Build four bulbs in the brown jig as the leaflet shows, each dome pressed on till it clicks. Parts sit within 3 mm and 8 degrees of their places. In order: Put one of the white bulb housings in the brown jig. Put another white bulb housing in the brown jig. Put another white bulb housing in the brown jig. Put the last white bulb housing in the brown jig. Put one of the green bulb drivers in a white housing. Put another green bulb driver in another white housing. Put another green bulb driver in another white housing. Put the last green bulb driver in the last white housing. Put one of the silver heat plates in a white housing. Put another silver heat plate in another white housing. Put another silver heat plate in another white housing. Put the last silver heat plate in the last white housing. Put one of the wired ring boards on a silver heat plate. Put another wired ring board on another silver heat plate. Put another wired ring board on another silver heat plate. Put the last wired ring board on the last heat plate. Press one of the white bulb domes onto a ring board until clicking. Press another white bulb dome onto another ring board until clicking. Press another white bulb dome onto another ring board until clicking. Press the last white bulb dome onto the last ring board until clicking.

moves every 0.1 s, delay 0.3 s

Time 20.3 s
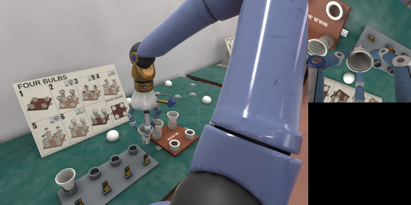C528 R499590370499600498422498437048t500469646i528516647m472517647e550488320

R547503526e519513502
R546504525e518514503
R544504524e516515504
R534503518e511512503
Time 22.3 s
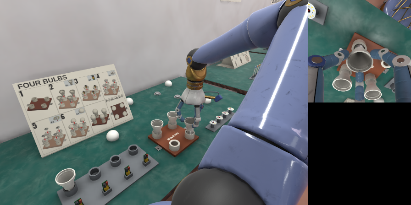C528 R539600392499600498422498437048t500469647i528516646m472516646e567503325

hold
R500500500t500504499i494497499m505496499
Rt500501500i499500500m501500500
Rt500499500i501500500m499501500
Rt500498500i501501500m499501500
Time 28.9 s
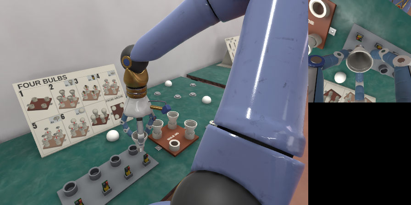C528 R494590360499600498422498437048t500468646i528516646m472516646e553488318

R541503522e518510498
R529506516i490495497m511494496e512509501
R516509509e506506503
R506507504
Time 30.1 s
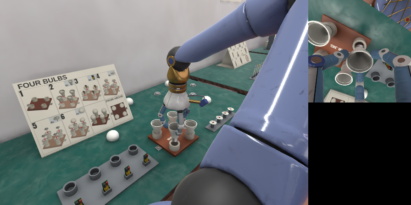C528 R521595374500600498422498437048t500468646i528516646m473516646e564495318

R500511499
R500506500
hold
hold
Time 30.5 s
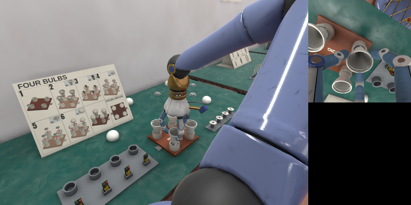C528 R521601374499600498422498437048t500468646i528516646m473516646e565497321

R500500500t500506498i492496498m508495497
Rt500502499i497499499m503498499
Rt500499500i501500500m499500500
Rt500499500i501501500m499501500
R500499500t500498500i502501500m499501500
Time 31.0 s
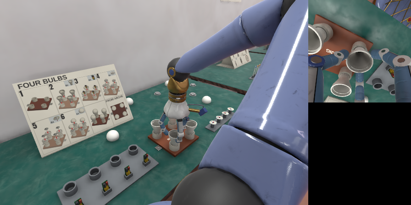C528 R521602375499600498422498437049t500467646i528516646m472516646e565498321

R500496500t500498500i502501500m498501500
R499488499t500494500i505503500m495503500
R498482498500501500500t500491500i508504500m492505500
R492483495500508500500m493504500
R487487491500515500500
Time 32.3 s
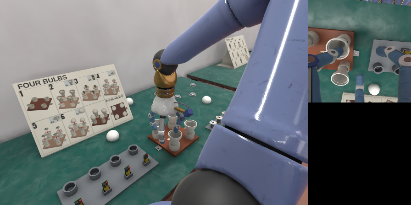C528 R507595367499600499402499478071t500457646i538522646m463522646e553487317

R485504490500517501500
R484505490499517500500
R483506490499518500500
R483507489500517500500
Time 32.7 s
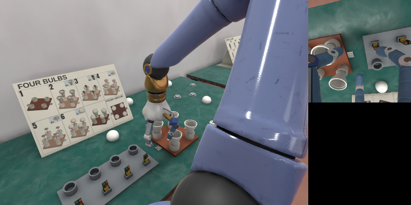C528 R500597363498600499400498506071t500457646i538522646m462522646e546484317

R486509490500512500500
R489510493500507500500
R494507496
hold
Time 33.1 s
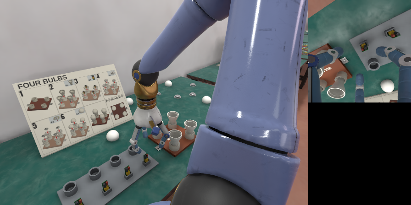C528 R493600358499600499404499529071t500457646i538522646m462522646e539483318

R500500500
hold
R500501500t500503500i498499500m502499500
R500504499t500508500i493496500m507496500
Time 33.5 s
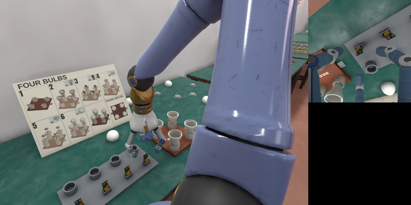C528 R492602357498600499405499532071t500457646i538522646m462522646e538483320

R500508498t500512500i490494500m510494500
R500512498t500512500i490494500m510494500
R500514499t500512500i490494500m510494500
R500513499t500501500i498499500m502499500
R500510499t500504499i494497498m506496498
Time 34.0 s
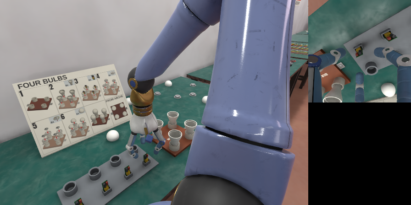C528 R492605357498600499405499532054t500466646i531518646m469518647e537485322

R500505499t500503500i497498500m503498500
hold
Ri498499501m502499501
Rt500502499i497499499m503498499
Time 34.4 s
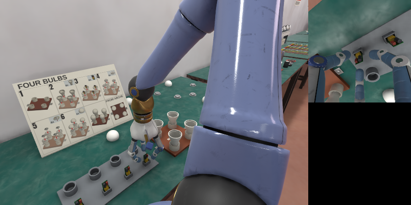C528 R492610356498600499405499532039t500473646i524514646m476514646e537487325

Rt500502500i499499500m501499500
Rt500504500i496498500m504498500
hold
Rt500504500m504498500
Rt500504500i496498500m504498500
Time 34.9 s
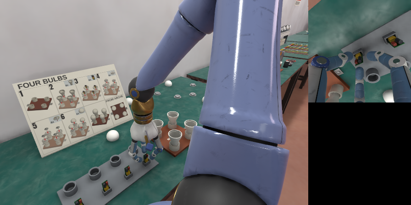C528 R492610356498600499405499532030t500478646i521512646m480512646e537487325

Rt500504500i496498500m504498500
Rt500504500i496498500m504498500
Rt500504500i496498500m504498500
Rt500504500i496498500m504497500
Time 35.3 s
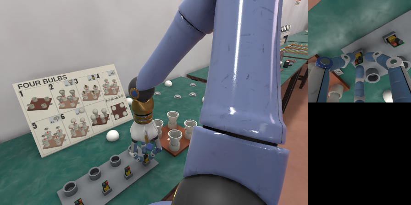C528 R492610356498600499405499532020t500483646i516510646m484509646e537487325

Rt500504500i496498500m504497500
Rt500504500i496497500m504497500
Rt500499500i496497500m500500499
R500498500t500501499i498499499m503498498
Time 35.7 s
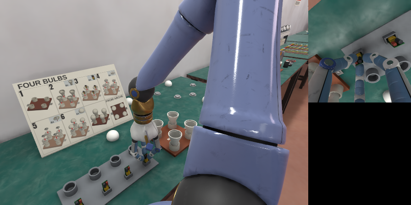C528 R492610356498600499405499532011t500487646i512507647m488507647e537487325

R500491501t500505497i495497496m507496496
R501481501t500508497i494497496m509495496
R505469503m508495496e505486476
R511462507i494497497m507494496e507485471
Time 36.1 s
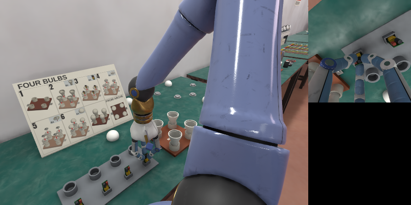C528 R492608356498600499405499532008t500487646i510506646m489506646e537486324

R520465515t500507496i493496496m508493495e512490476
R529471523t500508496i492495495m509492494e516497485
R535480528m510492494e518502494
R538487530e519507502
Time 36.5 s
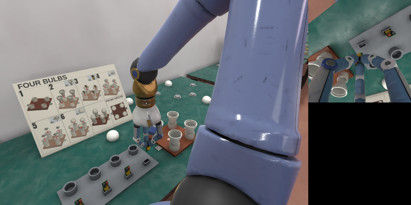C528 R497594360498600500405499532007t500489646i509506646m490507646e540480313

R540493531e520510507
R540497532i492496496m509492494e520513509
R540499532e519515511
R540499531e517515511
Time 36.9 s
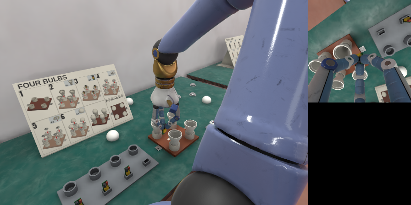C528 R513587373498600499405498532006t500489646i509505645m491506646e549483313

R538500530e515515511
R534502527e513516512
R524505519e510513510
R515507511e506508507
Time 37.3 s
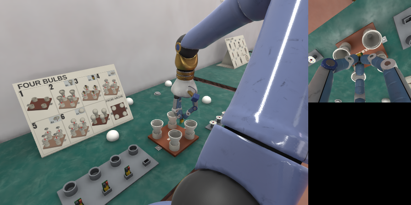C528 R530586386498600499405498532006t500489646i509505645m490506646e557490318

R507504505m509491494
R502501502
hold
hold
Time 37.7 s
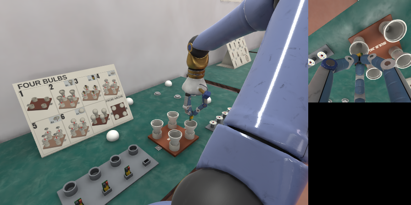C528 R538589392498600499405498532006t500489646i509505645m490506646e560494321

R499505499
R498511498t500509495i493496496m509491494
R498517499
R498520500
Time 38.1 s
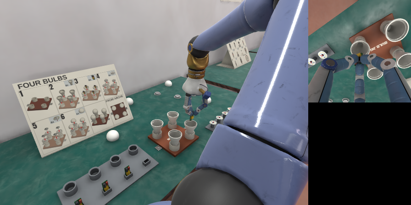C528 R538590392498600499405499532006t500489646i509505645m490506646e560495321

R499517500
R500512500
R500506499
hold
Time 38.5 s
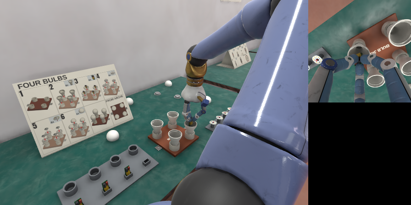C528 R537597392498600499405499532006t500489646i509505645m490506646e561498324

R500500500i494497497m509490494
hold
Rt500507497i495498498m507493496
Rt500502499i498499499m502497498
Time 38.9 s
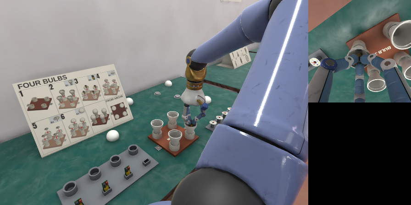C528 R537599392498600499405499532006t500489646i509505645m490506646e562498325

Rt500499500i501500500m500501500
Rt500499500m499501500
Rt500498500i502501500m499501500
Rt500498500i502501500m498501500
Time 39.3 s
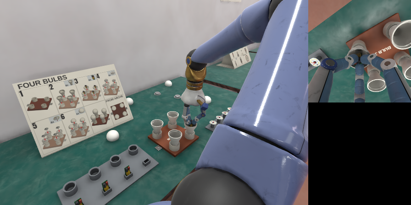C528 R537599392498600499405499532008t500487646i509506646m489506647e562498325

Rt500494499i505503500m495503499
Rt500491500i509505501m491504500
Rt500492500m492504500
Ri506504501
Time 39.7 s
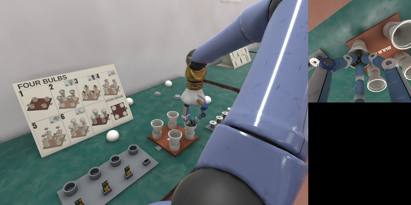C528 R537599392498600499405499532014t500484646i512507646m487508646e562498325

hold
Ri502501500
hold
hold
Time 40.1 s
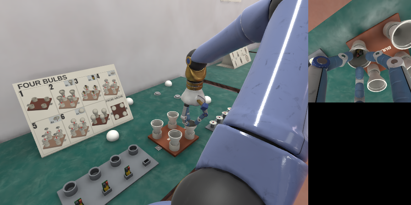C528 R537599392498600499405499532031t500477646i520511647m480512646e562498325

R498489498
R494480495
R482482485
R469488476e484480486
R461495469e480479486
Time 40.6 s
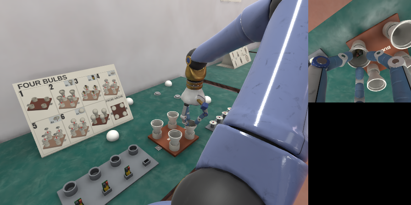C528 R536596391498600500405499532032t500476646i521512647m479512646e561496323

R458500465e480481488
R457504465e480484490
R456506465e480487493
R456506465e479489495
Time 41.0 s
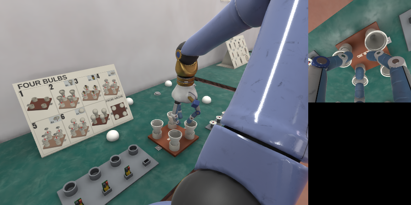C528 R522592380499600500405499532032t500476646i521512647m479512646e553487316

R457507465e479490496
R458509465e478493499
R458511465e478495502
R459514466e477498506
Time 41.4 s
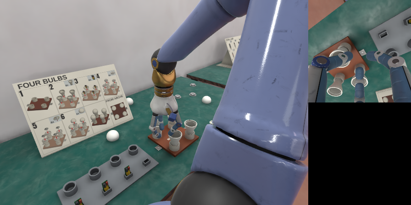C528 R503594364499600500405499532032t500476646i521512647m479512646e543481314

R461516469e476501510
R469518477e479504514
R479520484
R489519491
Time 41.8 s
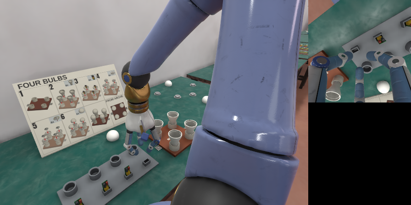C528 R485600349499600500405499532032t500476646i521512647m479512646e531480316

R496516496500500501500
R499509499
hold
hold
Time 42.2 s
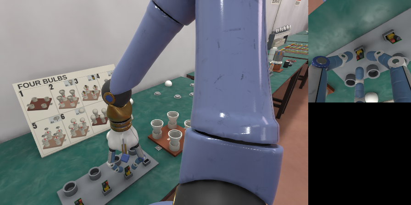C528 R477608343499600499405499532032t500476646i521512647m479512646e525483323

Rt500502500i498499500m502499500
Rt500504500i496498500m504498500
Rt500504500
Rt500504500i496498500m504498500
Rt500504500i496498500m504498500
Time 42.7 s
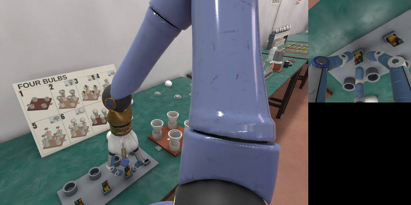C528 R477610343498600500405498532028t500478646i519511647m481511647e525484323

Rt500504500i496497500m504497500
Rt500504500i496497500m504497500
Rt500504500i496497500m504497500
Rt500504500i495498500m504498500
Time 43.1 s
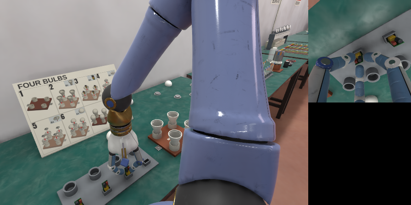C528 R477610343498600500405498532018t500483646i515509647m485509647e525484323

Rt500504500i495498500m505498500
R500498500t500501500i498499499m502499499
R500490500t500503498i495497497m505497497
R501479500t500506496i491494494m509494494
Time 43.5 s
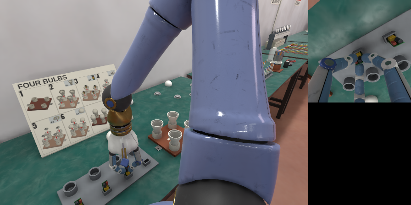C528 R477610343498600500405498532010t500487647i511506647m489507647e525484323

R506470504t500508495i489494493m511493493
R513467510i492496495
R525473519i494497496m509493494e518491479
R536482527t500507497i494497497e520497487
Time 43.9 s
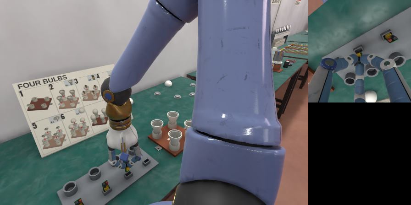C528 R478601343498600500405498532005t500488646i508504645m491506646e529480316

R542488532e523502494
R543490532m508492495
R543490532
R542490532
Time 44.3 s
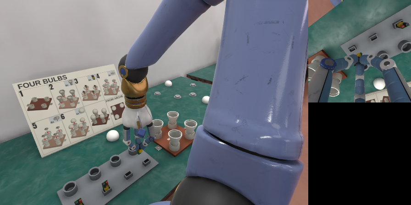C528 R492592354498600499405498532005t500488646i508504645m491506646e538478310

R541491532
R538493529e516508505
R528500521e510507506
R517506513
